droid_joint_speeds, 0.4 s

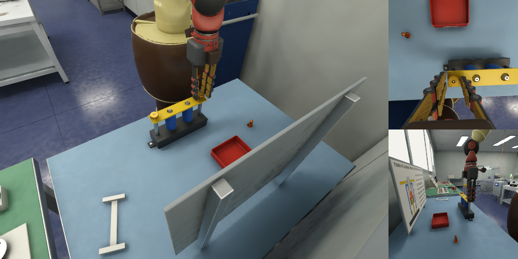R joints 26 3 33 109 0 34 -19, 433 -199 968, 0 0 -100, -13 -99 0, 32. Torso joints 255. Camera 785 -570 1377, -46 45 -76, 67 74 4

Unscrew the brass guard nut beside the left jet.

[0.01, 0.00, 0.01, -0.01, 0.01, 0.01, 2.07, 0.76, 0.000]
